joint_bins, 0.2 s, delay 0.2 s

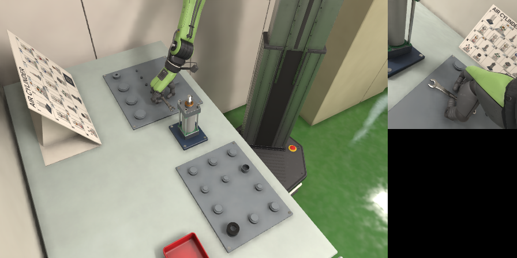R joints -34 42 77 -26 78, 219 -523 -1, -2 3 -100, 67 -74 -3, 12, tips 18 28 106, 18 66 108, 6 44 74, -10 40 66. Torso joints 945. Base. Camera 1082 -344 881, -64 -4 -77, -10 99 3

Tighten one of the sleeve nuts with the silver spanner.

129 127 126 129 127 32 128 128 128 128 128 128 128 128 128 128 128 128 128 128 128 128
